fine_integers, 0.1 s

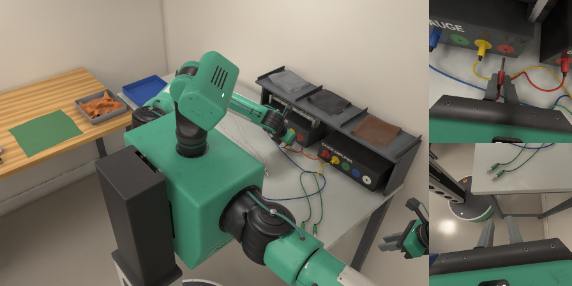R 444 -392 984, -10 59 -80, 99 15 -1, 26. L 666 162 892, 60 0 -80, 0 -100 1, 13. Base. Camera -343 -571 1891, 49 59 -64, 77 -64 0
44364,-39192,98384,-16968,-19648,-5477,2559,66639,16173,89203,29761,43,9898,1268,0,0,0

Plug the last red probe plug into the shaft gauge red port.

44354,-39172,98395,-16966,-19648,-5478,2559,67451,16189,89236,29747,16,9929,699,-1,-1,-1
